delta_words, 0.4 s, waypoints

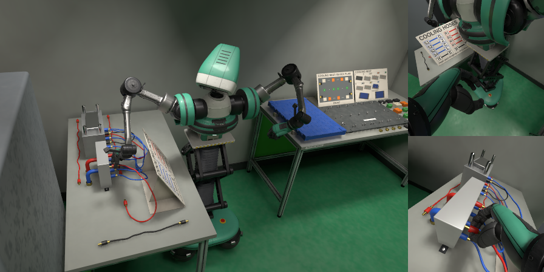R -412 1111 1301, -29 96 -4, -34 -7 94, 14, tips 15 31 124, 24 59 125, 6 60 125, -10 43 56, -22 41 51. L 487 951 1451, 7 92 40, 100 -9 2, 29, tips 15 -25 124, 24 -69 125, 7 -68 125, -10 -40 66, -21 -39 60. Base. Camera 2093, 4 56 83, 100 -8 0

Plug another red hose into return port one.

R left 5 down 1 near 2 cw 2 close 14t503517494i498491497m500494497r500500500l500500500 L right 0 open 1t500500500i500500500m500499500r500500500l500499499 B500500500
